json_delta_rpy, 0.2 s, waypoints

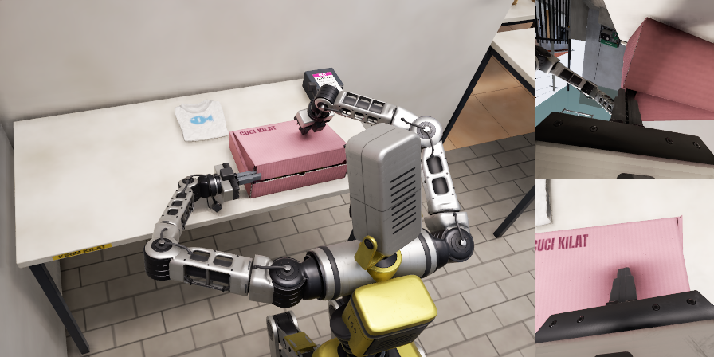R 593 -29 123, 34 6 -94, 18 -98 0, 0. L 458 169 101, 6 -100 -1, 100 7 -7, 2. Base. Camera -400 495 1196, 59 -25 -77, -28 -95 9

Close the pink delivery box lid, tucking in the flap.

{"right": {"position": {"x": -1.4, "y": 0.0, "z": -4.0}, "rotation": {"roll": 0.0, "pitch": 0.2, "yaw": 0.0}}, "left": {"position": {"x": 0.0, "y": 0.0, "z": -5.0}, "rotation": {"roll": 0.0, "pitch": -2.1, "yaw": 0.0}, "grip": 0.00}, "base": {"forward": -0.1, "left": 0.0, "turn_left": 0.0}}
